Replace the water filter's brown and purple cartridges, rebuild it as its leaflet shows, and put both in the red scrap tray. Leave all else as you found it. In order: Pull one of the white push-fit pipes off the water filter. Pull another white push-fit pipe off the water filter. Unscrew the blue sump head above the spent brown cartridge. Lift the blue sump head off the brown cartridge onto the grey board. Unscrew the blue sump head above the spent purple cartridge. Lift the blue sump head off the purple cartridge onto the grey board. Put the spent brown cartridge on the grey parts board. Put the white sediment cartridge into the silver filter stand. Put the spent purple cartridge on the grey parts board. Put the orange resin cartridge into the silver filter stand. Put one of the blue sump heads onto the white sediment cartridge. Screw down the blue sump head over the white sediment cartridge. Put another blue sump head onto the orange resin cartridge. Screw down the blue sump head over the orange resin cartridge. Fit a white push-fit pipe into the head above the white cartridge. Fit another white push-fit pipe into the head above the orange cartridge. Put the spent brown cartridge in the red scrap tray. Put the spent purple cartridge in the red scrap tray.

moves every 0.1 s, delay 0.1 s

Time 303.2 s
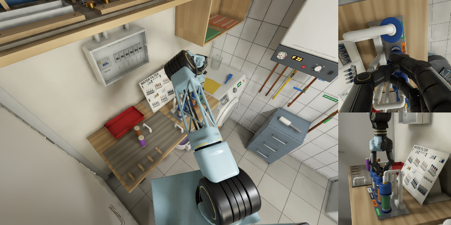C552 R555716482500600500560500420009t500490675i530495673m500522679r470495673e512596387

R499500497500455500500t500499499i500503500m500502500r500503500
R500500497500453500500t500495499i500509501m500505499r500509501e510491500
R501500498500453500500t500489500i500518504m500507500r500518504
R500500497499453500500t500486500i500520504m500507499r500520504
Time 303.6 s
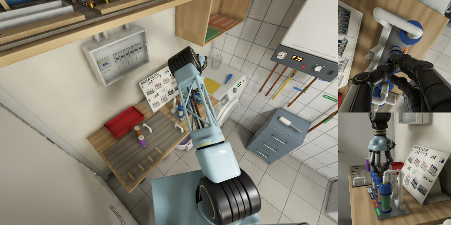C552 R555715481500600500597500477016t500486675i530501673m500525679r470502673e517590386

R500499498500453500500t500491501i500516504m500503500r500515504
R501499498500453500500t500496501m500500499r500509502
R501499498500452501500i500505501m500498500
R501500499499452500500m500497500e515493500
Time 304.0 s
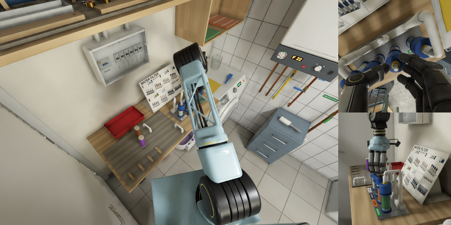C552 R555715480500600500591500542030t500476676i530520678m500529678r470520678e524586386

R502500499499452500500m500497500
R502500499500452500500m500497500r500501500
R502499500500452501500m500497500
R502499500500452501500m500497500e517495500
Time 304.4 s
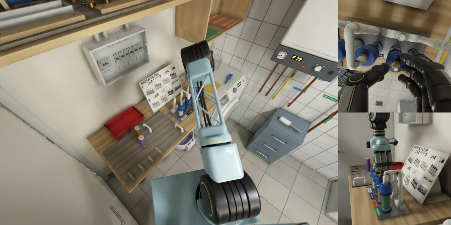C552 R556715480500600500552500586027t500476676i530521678m500526678r470521678e529584386

R502500500500451500500m500497500
R501500500500450500500m500497500
R501500500500450500500
R503500500500450500500
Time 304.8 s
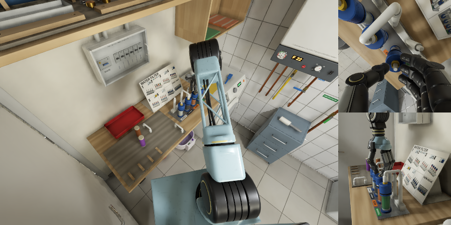C552 R556715480500600500485500599024t500476676i530522678m500523678r470522678e536581386

R502500501500450500500
R500499501499449500500
R500499501499449500500
R501500501500450500500
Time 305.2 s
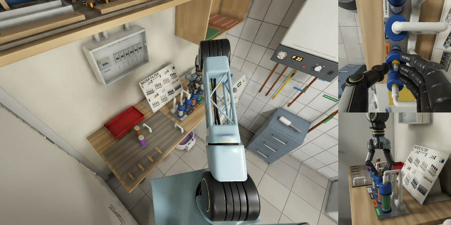C552 R557715480500600500418500558023t500476676i530522678m500522678r470522678e546580386

R500500501500450501500e517500499
R500500501500450501500
R500500501500450500500
R500500501500450500500
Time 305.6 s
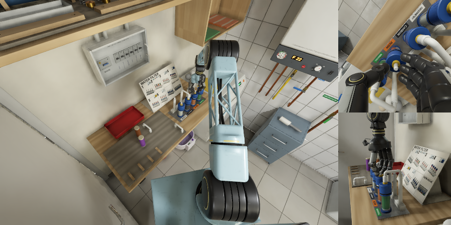C552 R557715481500600500400500500023t500476676i530522678m500522678r470522678e552581385

R500499501500453500500
R499500500500459500500
R499500500500474500500
hold
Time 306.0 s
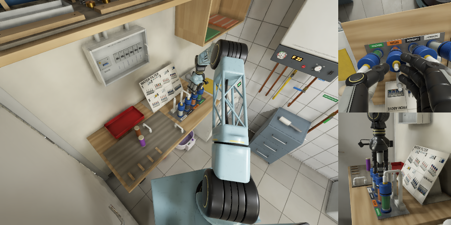C552 R557715481500600500421500439023t500476676i530522678m500522678r470522678e559582385

hold
hold
Rt500503500i500497500m500497500r500497500
Rt500505500i500495500m500495500r500495500
Rt500505500m500495500
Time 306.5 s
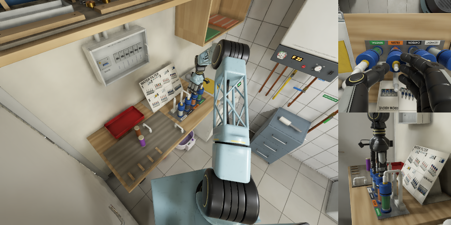C552 R557715481500600500427500432020t500477676i530520678m500520678r470520678e560582385

Rt500505500i500495500m500499500r500495500
Rt500505500i500495500m500501500r500495500
Rt500505500i500495500r500495500
Rt500505500i500495500r500495500
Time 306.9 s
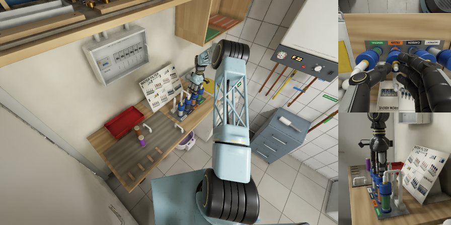C552 R557715481500600500427500432013t500483676i530514678m500520678r470514678e560582385

Rt500505500i500495500r500495500
Rt500505500i500495500r500495500
Rt500503498i500499499m500497499r500499499
Rt500511494i500495497m500492497r500495497
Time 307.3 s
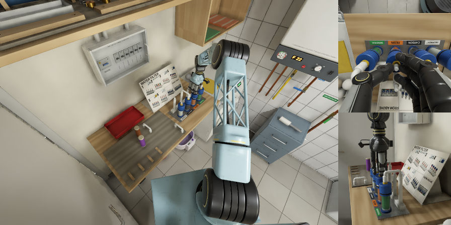C552 R557715481500600500427500432010t500487676i530509678m500520678r470509678e560582385

Rt500519490i500492496m500487496r500492496
R500500500t500522489i500491496m500486495r500491496
R501499501i500493497r500493497
Rm500484495
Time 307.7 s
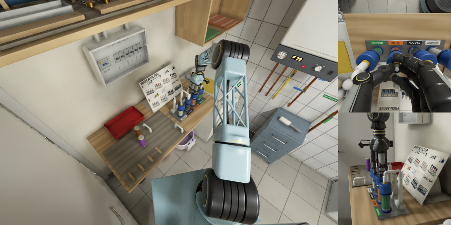C552 R557715481500600500427500432006t500490674i530502674m500520678r470502674e560582385

R500499500m500482494
R500499499500508500500
R500499499500523500500i500499500m500481494r500499500
R500500498500538500500
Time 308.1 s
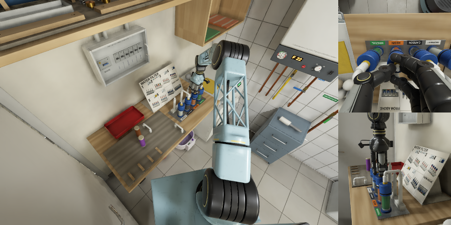C552 R558715481500600500424500434006t500492674i530498673m500521678r470498673e560582385

R500500498501547500500
R499499498501551499500
R499499498500552499500
R498500498500552500500
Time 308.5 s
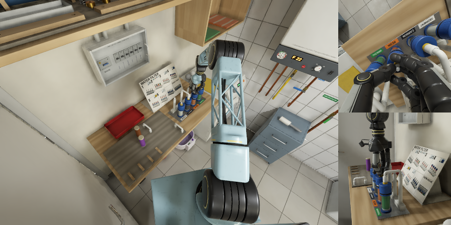C552 R558715481499600500401499489006t500492674i530497673m500521678r470497673e554581385

R498500498500552500500e476498500
R498499499500552499500t500517491m500480493
R498500500500551499500
R498500500500551499500
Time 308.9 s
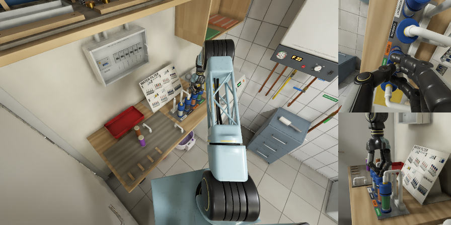C552 R557715480499600500418499557006t500492674i530497673m500521678r470497673e545580386

R498500501500550499500
R498500501500550499500
R498500502500550499500
R498500502500550500500
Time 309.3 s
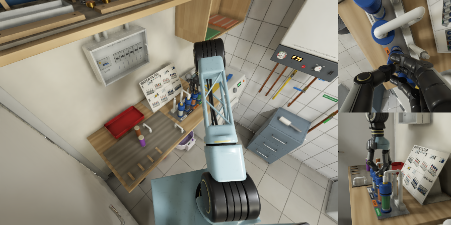C552 R556715479500600500483500599006t500492674i530497673m500521678r470497673e536581386

R498500502500550500500
R499500503500550499500
R499500503500550499500e477510501
R500500503500549499500
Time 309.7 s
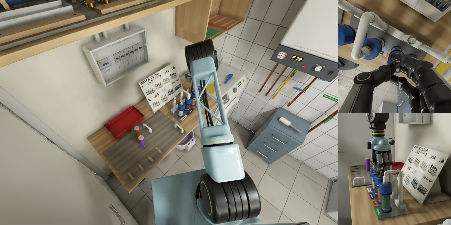C552 R555716479499600500543500590006t500492674i530497673m500521678r470497673e530583386

R501500503500549500500
R501500503500548500500
R501500503500548499500
R501500503500548499500
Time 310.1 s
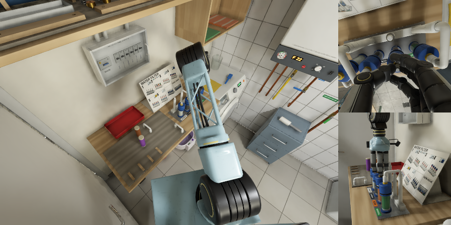C552 R554716480499600500590501543006t500492674i530497673m500521678r470497673e523587386

R502500502500548500500
R502500502500548500500e486513501
R503500502500547500500t500517491i500499500m500479492r500499500
R503500501500546499500e484514500
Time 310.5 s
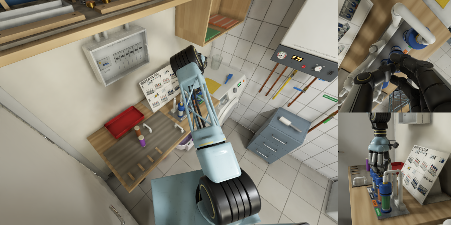C552 R554716481499600500595500470006t500492674i530497673m500521678r470497673e515593386

R503499501500546500500
R503500500500544500500e486513499
R503500500501539500500
R502499499500525500500
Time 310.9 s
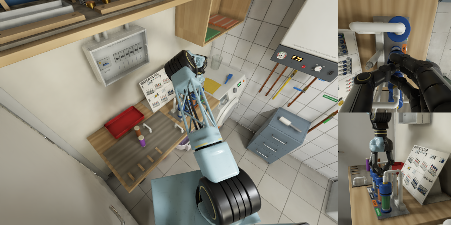C552 R555716482499600500565500424005t500492674i530497673m500521678r470497673e511597386

R501499499500510500500
hold
hold
R500499498500496500500t500509496m500489496
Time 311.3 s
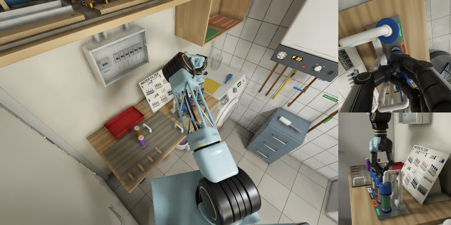C552 R555716482500600500547500412006t500492674i530497673m500521678r470497673e510598386

R500499498500490500500t500501500m500499500
R500499498500477500500t500499500i500501500m500501500r500501500
R500500498500465500500
R500500497500456500500t500500499i500502500m500501500r500502500
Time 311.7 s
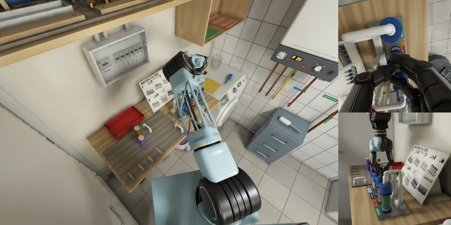C552 R555716482500600500564500423009t500490675i530497673m500522679r470497673e512596386

R500500497500454500500t500500499i500502500r500502500
R500499497499453500500t500496499i500506501m500505500r500506501e509491499
R500500497499453500500t500489500i500517504m500507500r500517504
R501500498500453500500t500486500i500519504m500507499r500519504
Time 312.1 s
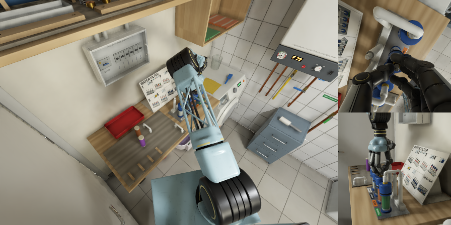C552 R555716481500600500595500469013t500488675i530500673m500524679r470500673e515593386

R501500498500454500500t500490501i500516503m500503499r500516503
R501499498500454500500t500496501i500509502m500500499r500509502
R501499499500453500500m500498500e513491500
R501499498500452501500i500502501r500502501
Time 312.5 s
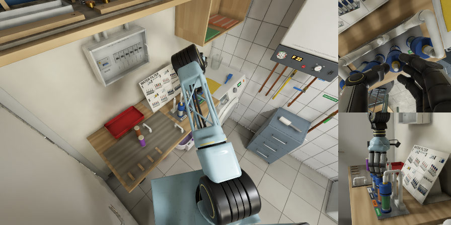C552 R555716480500600500591500542030t500476675i530520677m500529678r470520677e521587386

R501500498499452500500m500497500
R503499499499452500500i500501500m500497500r500501500
R502500500500452500500m500497500
R502500500500452501500m500497500
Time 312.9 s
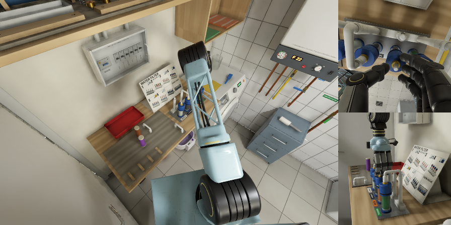C552 R555716480500600500552500586027t500476676i530521678m500526678r470521678e526585386

R502500500500451500500m500497500e517495500
R502499500500450500500m500497500
R501500500500450500500
R501500501500450500500
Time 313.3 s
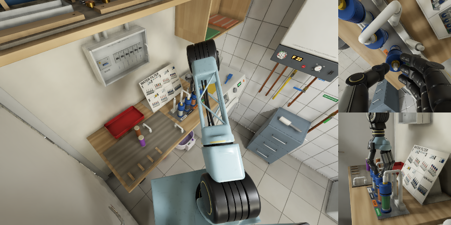C552 R556716480500600500485500599023t500476676i530521678m500523678r470521678e534582386

R502500501499450500500
R501500501499450500500e518498499
R500500501500449500500
R500500501500449501500
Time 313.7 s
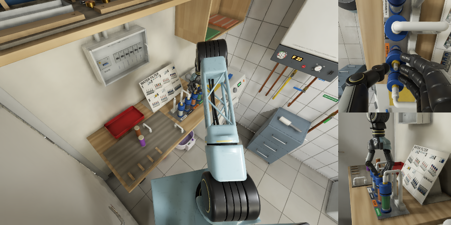C552 R557716480500600500425500566022t500476676i530521678m500522678r470521678e542581386

R501499501500450501500
R501499501500450500500
R499500500500450500500e516500499
R499500501500451500500
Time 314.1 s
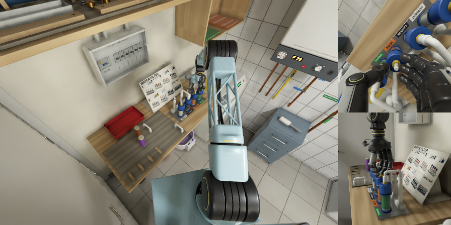C552 R557716481500600500400500491022t500476676i530521678m500522678r470521678e552581385

R499500501500454500500
R500500501500461500500
R500500499500477500500
hold
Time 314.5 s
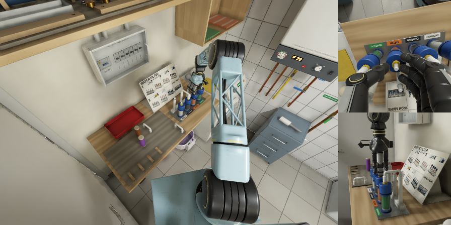C552 R557716481500600500420500440022t500476676i530521678m500522678r470521678e556581385

R499500500
hold
hold
Rt500504500i500496500m500496500r500496500
Rt500505500
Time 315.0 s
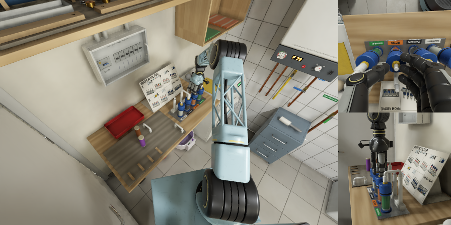C552 R557716481500600500424500435022t500476676i530521678m500522678r470521678e557581385

Ri500495500m500495500r500496500
Rt500505500i500495500m500500501r500495500
Rt500505500i500495500m500501500
Rt500505500i500495500r500495500
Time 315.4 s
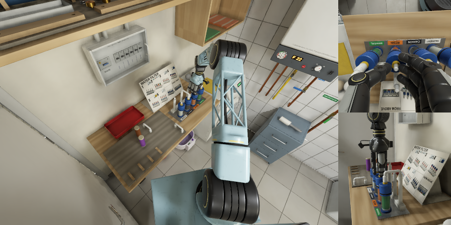C552 R557716481500600500424500435014t500482676i530515678m500519679r470516678e557581385

Rt500505500i500495500r500495500
Rt500505500i500495500r500495500
Rt500505500i500495500r500495500
Rt500502499i500500499m500498499r500500499
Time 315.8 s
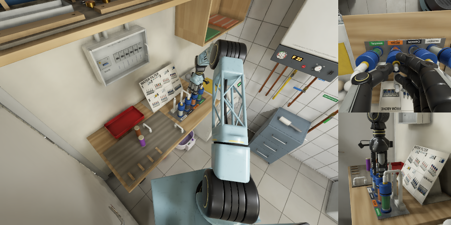C552 R557716481500600500424500435010t500487676i530509678m500520678r470510678e557581385

Rt500510495i500496498m500493498r500496498
Rt500518490i500492496m500489496r500492496
Rt500522488i500490496m500487496r500490496
hold
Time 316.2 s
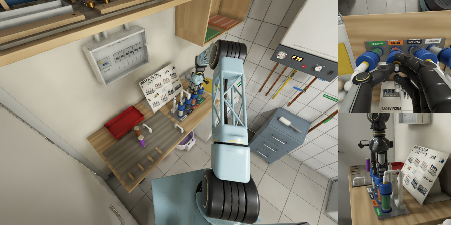C552 R557716481500600500424500435007t500489675i530505676m500519678r470506676e557582385

R499499499i500496498m500485495r500496498
R499499500m500484495
Rr500498500
R499499500t500519490i500499500m500483494r500499500
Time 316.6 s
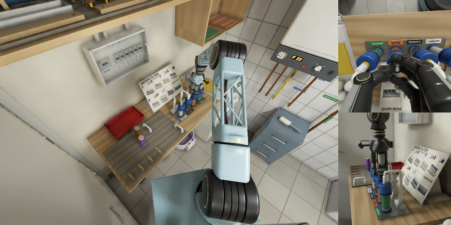C552 R557716481500600500424500435006t500491674i530498673m500520678r470499673e557582385

R499499500500511500500
R499499499500526500500
R499499498500540500500
R499499498500547500500
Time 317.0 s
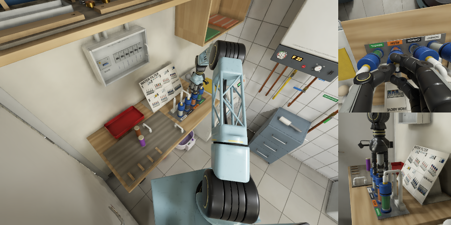C552 R558716481500600500412500453006t500491674i530497673m500520678r470498673e555582385

R499499498500551500500
R498499498500552499500e475497500
R498499498500552499500
R497499499501552499500
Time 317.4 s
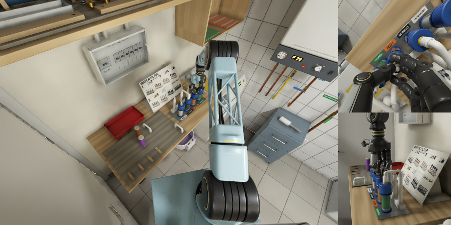C552 R557716480499600499402500521006t500492674i530497673m500521678r470498673e546581386

R497499499501552499500
R497499500500552500500
R497499500500552500500t500518491i500499500m500481494r500499500
R497499501500552499500
